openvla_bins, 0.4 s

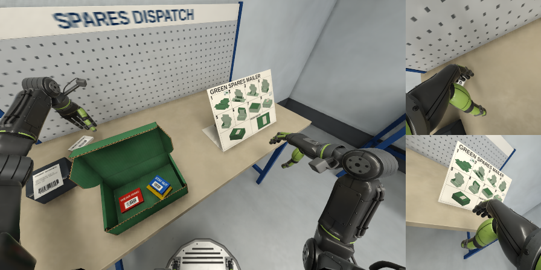R 283 68 504, -21 49 85, -21 -87 45, 79, tips 15 0 125, 21 94 125, 4 94 125, -13 95 122, -28 96 107. L -512 -38 632, 36 77 53, 62 23 -75, 90, tips 15 6 124, 21 -99 125, 4 -99 126, -13 -100 122, -28 -99 105. Base. Head 0 45. Camera 530, 0 -70 -71

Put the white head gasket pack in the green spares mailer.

128 128 128 128 128 128 211 128 128 128 128 128 128 128 128 128 128 128 128 128 128 128 87 134 138 130 81 99 239 128 128 128 128 128 128 128 128 128 128 128 128 128 128 128 128 128 128 128 128
